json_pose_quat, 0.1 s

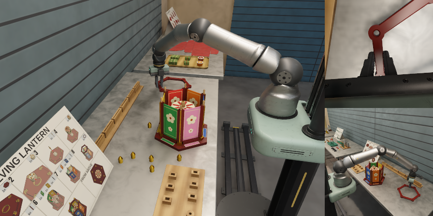R 616 -349 874, 0 0 -100, -88 -47 0, 17. Base. Camera 323 952 1514, 18 -84 -52, -98 -20 0
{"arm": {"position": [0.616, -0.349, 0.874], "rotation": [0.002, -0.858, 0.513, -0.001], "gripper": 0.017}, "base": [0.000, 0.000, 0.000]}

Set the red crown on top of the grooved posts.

{"arm": {"position": [0.615, -0.345, 0.885], "rotation": [0.002, -0.856, 0.517, 0.003], "gripper": 0.000}}
